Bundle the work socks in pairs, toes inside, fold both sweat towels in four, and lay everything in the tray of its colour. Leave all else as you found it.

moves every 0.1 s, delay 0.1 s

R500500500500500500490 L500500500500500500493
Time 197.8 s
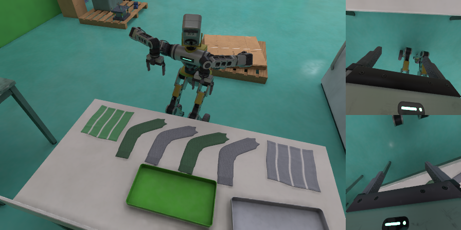C547 R471706544500600500590500455110e433664603 L549714501500600500411500545110e616670526

R490503496500510500500 L494501508500498500500
R473508490501525500490 L484503521500496500491
R462511487501535500500 L474504532500494501500
R458512486501539500489e497504501 L469505539500493501490e481485503
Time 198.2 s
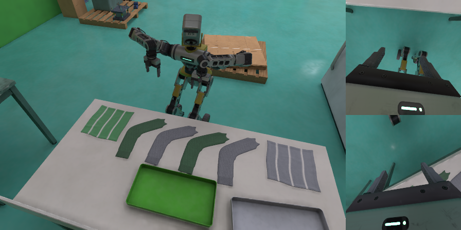C547 R464709541500600501576501435090e432665604 L544714507500600500409500541094e614669526

R458512485501540500500e498503499 L467506542501492501500e477482504
R458512485501540501490e499504495 L466506543501492501491e473482504
R458512484502540501500e499506492 L466506543501492502500e471483505
R458512484501539501490e500507490 L466505544501492502490e468483507
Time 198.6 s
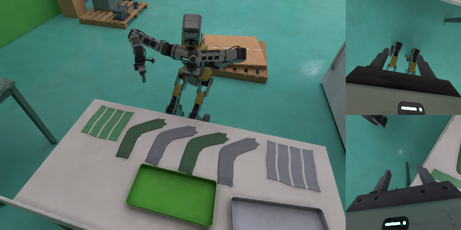C547 R445714534501600503524503403069e430667603 L529717525499600500405499530075e604662527

R458512485501539501500e501508488 L466505543501492502500e465483510
R458512485501540501491e502509485 L466506543500492502491
R459512485501538501500e504511482 L466506543500492501500
R462511486501536501500e505512480 L467505543501492501494
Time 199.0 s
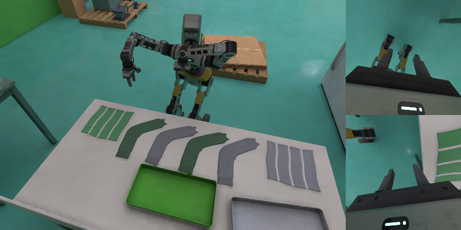C547 R427719527502600504465505407050e431671597 L514720544497600500402497518056e589654531

R473508490500526500500 L470505539501493502500
R489503495500511500500 L474504532501494502500
L483502521
L492500509
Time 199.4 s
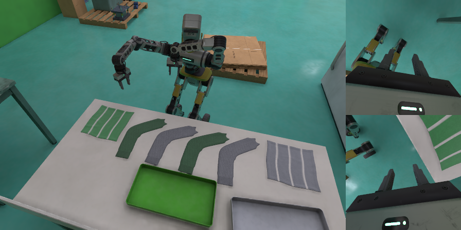C547 R418722523504600504438506422050e433675591 L502722559495600500400495508050e573649538

hold
hold
hold
R500503500e500502501 L501503500500499500500e501502502
R500510500e500509501 L500510500e501509502
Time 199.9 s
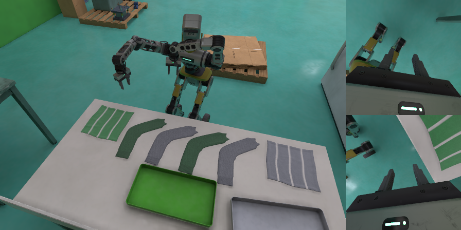C547 R418722523503600504438506422050e433675591 L501722560495600501400495507050e571649539

R500518500e500517501 L500518500e500517501
R500522500e499521501 L500522499e500521500
R500521500e499521501 L500521500e500521500
R500517500e501519500 L500517500e501519500
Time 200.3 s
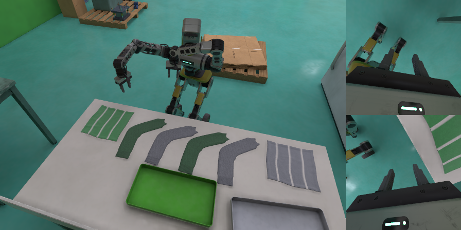C547 R418730523504600504438506421050e432681591 L501730560495600501400495507050e571655540

R500509500e501511500 L500509500e501512500
hold
hold
hold
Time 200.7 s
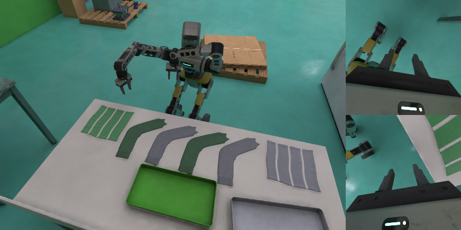C547 R418733523504600504438505421050e433686591 L501733560495600500400495507050e571661540

hold
hold
B500500503
B501500511
B501500521
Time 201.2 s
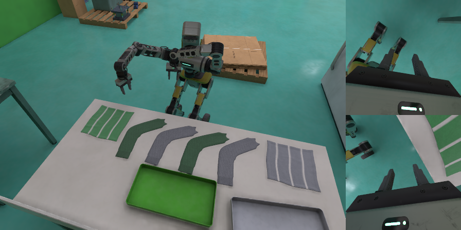C547 R418733523504600504439506421050e433686590 L501733560495600500400495506050e571661540

R501500499 B502500532
R501500499 B502500541
B503500549
R501500499 B504500557
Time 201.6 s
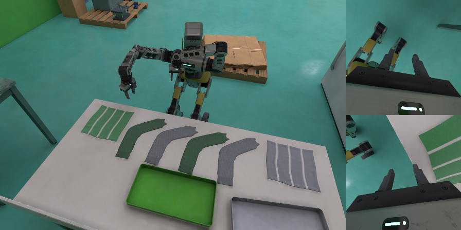C547 R429733509503600505448506415050e435686580 L507733555495600500400495495050e578661542

L501500500 B504500564
B504501569
R500500500 B504501573
B505500577
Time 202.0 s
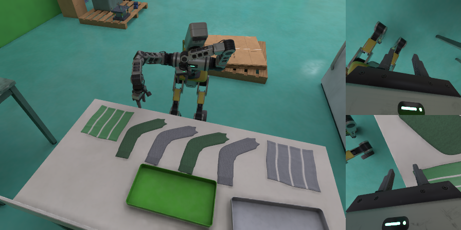C547 R452733487502600505466506406050e444687558 L520733548495600499403495476050e591661549

B505500579
R500500500 B505500579
B504500578
B504500576
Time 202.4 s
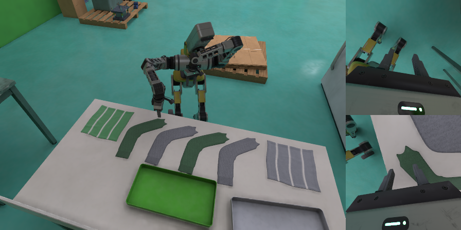C547 R485733467501600506489506401050e460687535 L536733543495600498412495453050e605661561

L500500500 B504501573
B504501569
B504500563
B504500556
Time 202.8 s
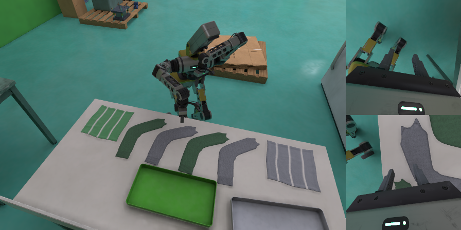C547 R519733457499600506511506401050e480687518 L552733542496600497424495435050e615661575

R499500500 B503500548
B502500539
R499500500 B502500530
B501500520
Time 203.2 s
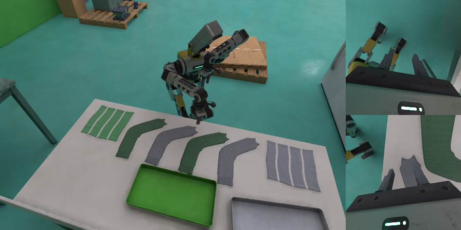C547 R541733455498600506525506403050e495686508 L562733543496600496434495425050e620661585

R499500500 B501500510
R498500500 L499500500
hold
hold
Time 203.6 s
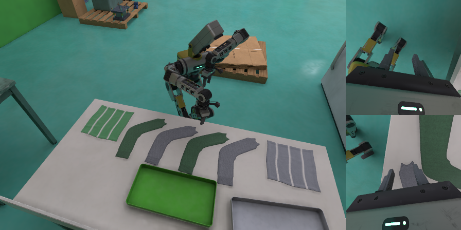C547 R544733454498600505527506404050e499686506 L564733544497600496436495423050e621661588

hold
hold
B503500497
B510500490
B521500479
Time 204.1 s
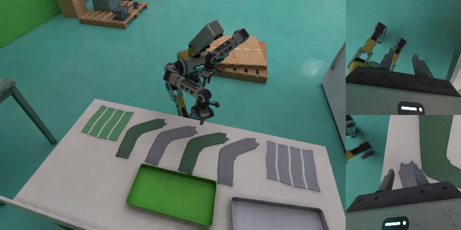C547 R544733454499600505527505404050e499687506 L563733543497600496435495424050e621661587

R499501499 B531499469
B540498460
B548498452
B555498444
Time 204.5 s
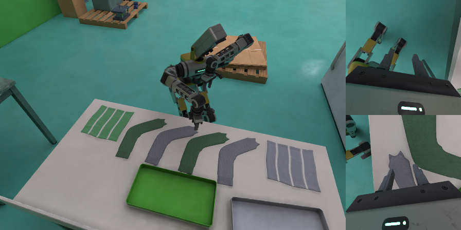C547 R533733441499600505517505402050e495686499 L562733527496600496428495431050e624661569

B560497439
R499500500 L499500500 B564496435
B566495433
B567495432
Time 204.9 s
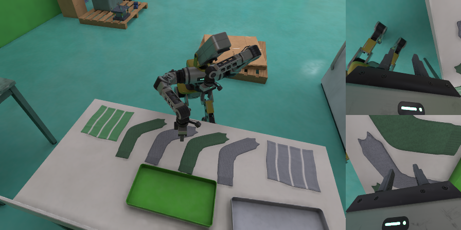C547 R512733420500600506497506400050e485686485 L557733500496600497416495446050e626661530

B565496433
B563497436
B559497440
B553497446
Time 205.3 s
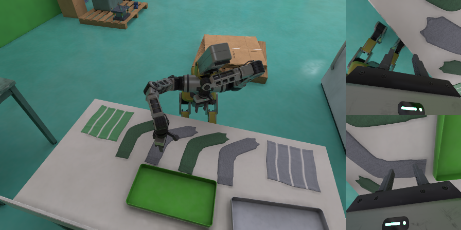C547 R485733403501600505478506403050e472686472 L545733472495600498407495464050e618661488

B546497453
B538498461
R501500500 L500500500 B529499470
B519500480
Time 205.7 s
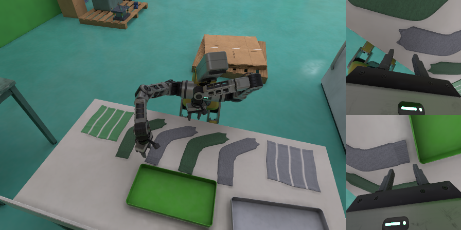C547 R465734395502600505464506407050e460686465 L534733455495600499403495477050e608661458

B509500491
R501499500
hold
L501500500
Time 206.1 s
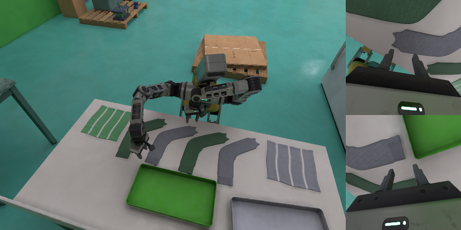C547 R461733394502600505462506408050e457686463 L531733452495600499402495479050e604661451

hold
hold
R509516498500499500491 L506517499500499500500
R518533495500498500484 L512534497500498500500
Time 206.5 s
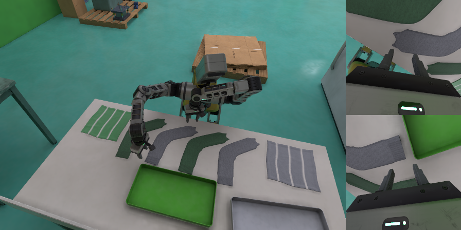C547 R462734394502600505462505408050e458687463 L532734452495600499402495479050e604661451

R520542494500497500500 L514542497500498500500e501506493
R518541495e496518493 L512541498500498500500e496505494
R511533497499499500500 L507533499
R504524499 L503524500
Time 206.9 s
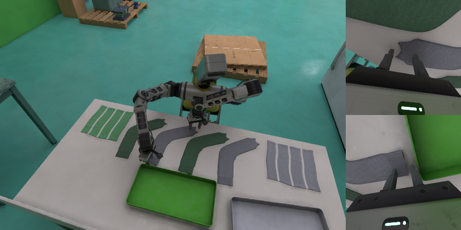C547 R470752392502600505465506406034e457692460 L537752451495600499403495476050e604663448

R501512500 L501512500
R500508500
hold
hold
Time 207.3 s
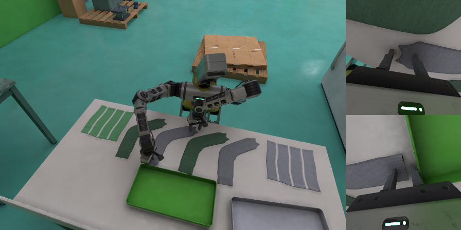C547 R470754392502600504465504406034e456694460 L538754451496600499403495476050e603664447

R500506500 L500506501
R500503500501499500491 L500504500500500501488
R501503502 L498503500
R501503504501500500491 L494503499500500501487
R501503505 L491503498
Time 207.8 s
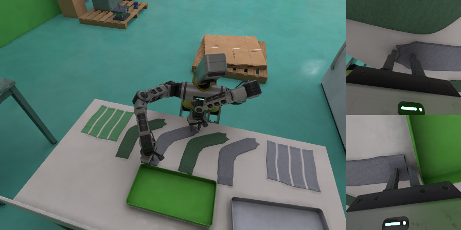C547 R471754392501600505466505406025e456694460 L538754451496600499403495476038e603664447

R501503505500500500492 L492503498500500500490
R501503505 L493503498500500500490
R501503504500500500495 L493503498500500500493
R501503505 L493503498500500500493
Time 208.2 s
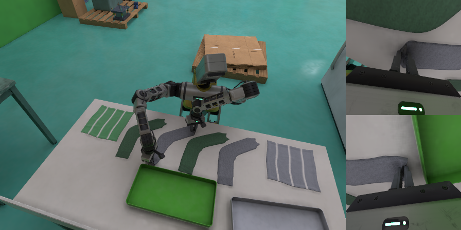C547 R472754394502600504466505406007e454693461 L534754450495600498403494476015e600665446

R501504505 L494503499501500499495
R500503503 L496503499
L498502499
hold
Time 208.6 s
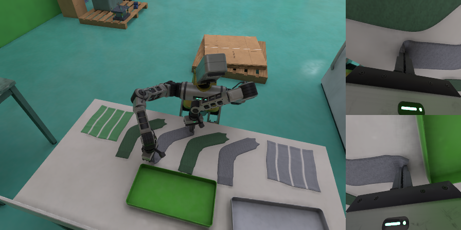C547 R472754395501600504466504406003e453693463 L532754450495600499403495476002e598666446

hold
R499490501 L500490500
R499476501 L500476500e508492508
R500461500 L500462500
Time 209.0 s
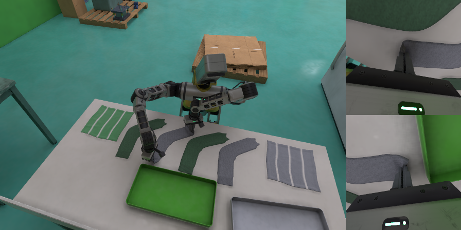C547 R472751396502600505466505406002e453692463 L532751449495600499403495476002e599665446

R501454500 L500454501
R500451500 L500450500
R500451500 L500450500e509491512
R500455500 L500455500e506491512
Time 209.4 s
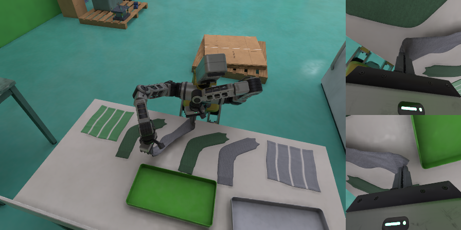C547 R472731396502600504466505406002e457686464 L532731449495600499403495476002e605662450

R500463500 L500464500
R500480500 L500480500
hold
hold
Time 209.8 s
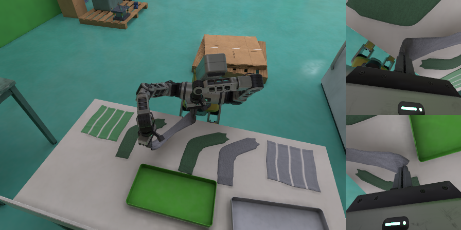C547 R472718396502600505466505406002e463682462 L532718450495600499403495476002e607659454

hold
hold
hold
R500500500
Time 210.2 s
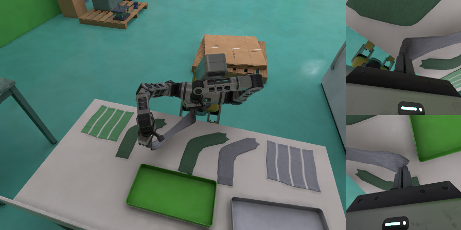C547 R472718396502600505466505406002e463682462 L532718450495600499403495476002e607659454

hold
hold
B499500501
B499500508
B500500519
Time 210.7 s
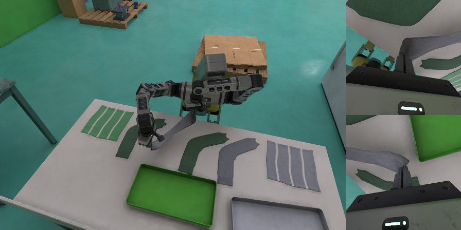C547 R472718396502600505466505406002e463682463 L532718450495600499403495476002e607659454

R501500499 B501500532
B500500543
B500500553
R501500500 B500500562
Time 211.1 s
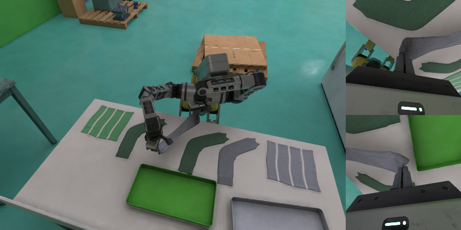C547 R484718389501600505475505403002e468682454 L538718448495600499406495467002e612659459

B500500569
B500500573
R501500500500499500500 B500500575
B500500575
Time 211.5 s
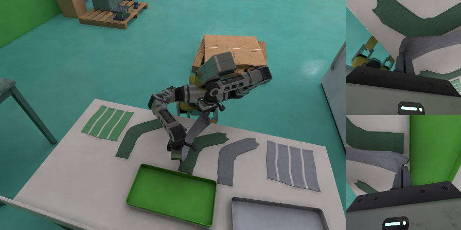C547 R512718377500600505495505400002e483682438 L553718446495600498414495448002e623659472

B500500572
B500500568
B500500561
B500500553
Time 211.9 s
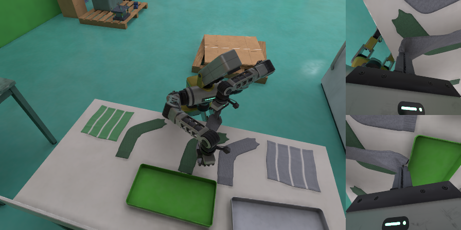C547 R544718371499600505518505402002e503682424 L569718447496600497428495431002e632659488

R499500500 B500500543
B500500532
B500500519
R499500499
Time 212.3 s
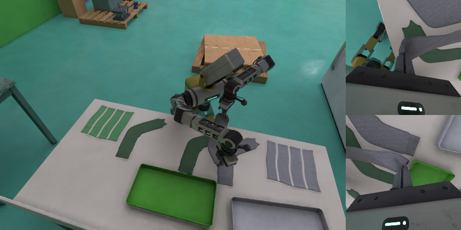C547 R564718371498600505531505405002e516682418 L578718450496600496438495422002e635659499

R498500499 L499500500
R498500500
hold
R500499500500501500500
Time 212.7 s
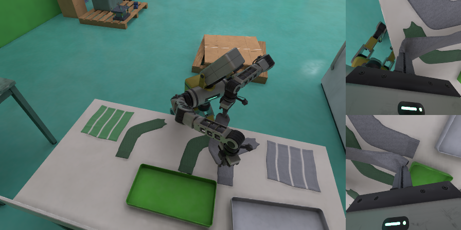C547 R565718371498600505532505405002e517682418 L579718450497600496439495421002e635659500

R500500500
hold
hold
hold
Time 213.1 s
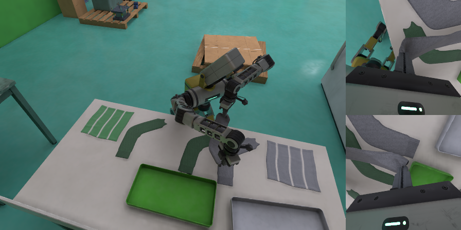C547 R565718371498600505531505405002e517682418 L579718450497600496439495421002e635659500

hold
hold
R499501501500505500500 L512501495500505500500
R498502503499511500500 L525502489501511499500
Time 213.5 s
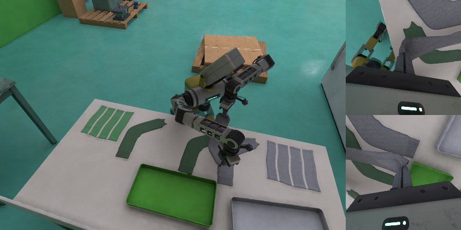C547 R565718371498600505530505405002e517682418 L579718450497600496438495422002e635659500

R498503504498515500500 L535502485501515499500
R497503504498517500500 L539503482501517498500
R497503504499519500500 L543503481501519498500e521515497
R497505504499520500500 L544504481501520498500e519514498
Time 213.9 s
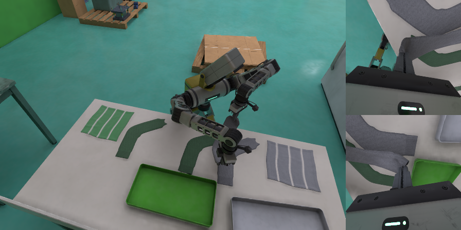C547 R564720373499600502507503400002e512681418 L595720443497600499421497438002e644665498

R497506504498520500500 L540505483500520498500
R497509503498518500500 L533509485500518498500
R499521501499511500500 L525522488500511498500
R502533498 L520535489
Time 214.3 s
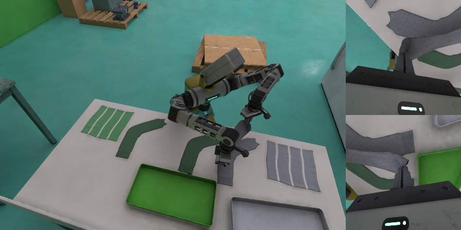C547 R563723374500600500479500402002e508680419 L611723437499600500408499462002e652672496

R510540492 L519541486e510517492
R517540485 L519540483e508517490
R519538483 L519538483e507517490
R517534485 L517534486
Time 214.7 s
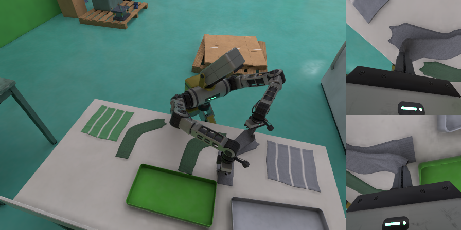C547 R568740370500600501478501402002e510686415 L620740430500600500407500463002e657679493

R513527489 L512527489
R509520492499500499533 L509520492500500500533
R505510495 L505510496
R502502499500500500540 L501501499500500500540
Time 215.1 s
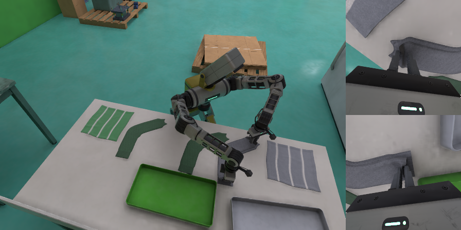C547 R573751365500600500478500402023e518693412 L625751426500600500407500463034e659686489

R500498500500500500535 L499498500500500500535
R500498500 L499498500
hold
L500499500
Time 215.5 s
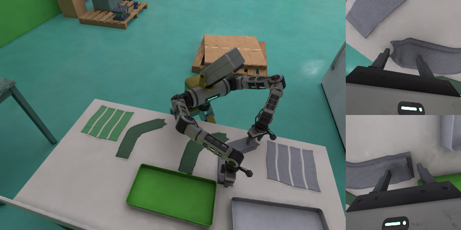C547 R573751365500600500478500402070e518693412 L625751426500600500407500463070e659686489

hold
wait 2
R500483500 L508503504498500504500
R500467500 L515507508497500507500
R501462501 L514510508498500506500
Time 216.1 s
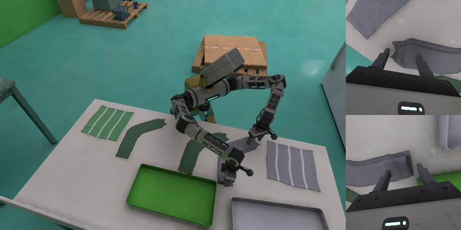C547 R573746365500600500478500402070e519692412 L627752427496600498407496463070e661687491

R500467500e509487507 L507510503499500502482
R499480500 L499506500
L493504498500501500474
L488504496
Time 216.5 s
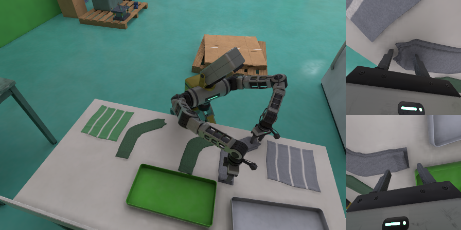C547 R573734366500600500478500402070e521687415 L630754429493600497407492463039e665689495

L489504496501500500482
L490504496
L491504497500500500491e493497494
L490504497500500500491
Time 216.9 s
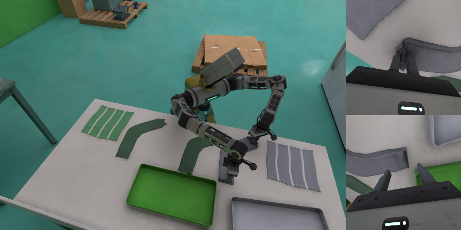C547 R573735366500600500478500402070e521687415 L625754427493600497407492464008e663689492

L491504497501500500495
L494504498
hold
hold
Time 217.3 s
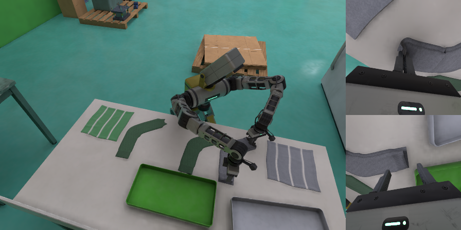C547 R573735366500600500478500402070e521687415 L623754425493600497407492464005e661688490

L494493498501500497500
L488482495502500494500
L479474491503500492500
L472473489504500491500
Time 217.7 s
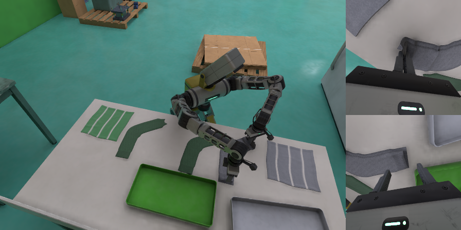C547 R573735365500600500478500402070e521687415 L619749424498600499407498464005e657686488

L466481485504500490500
L463492483503499490500e450495473
L463506484503500490500e450502474
L468515487503500490500e454510476
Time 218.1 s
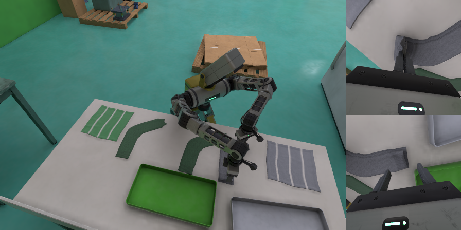C547 R573735365500600500478500402070e521687415 L604742417513599505408514464005e639682476

L477520490503500492500e464513481
L485519493502500494520
L493511497501500496500
L498503499500500499530
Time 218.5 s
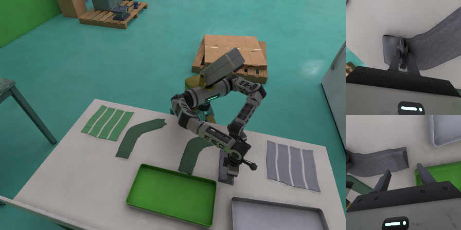C547 R573735365500600500478500402070e521687415 L595750413524597510410526465025e623686468

L500498500
hold
L500499500
hold
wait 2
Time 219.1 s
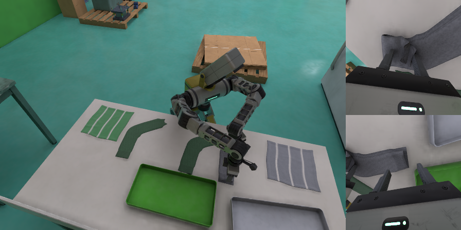C547 R573735365500600500478500402070e521687415 L595750413524597509410526465050e622687467

hold
L501499500
hold
L500500500
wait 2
R510500513499507501500 L501483502
R520500528499515501497 L504466506
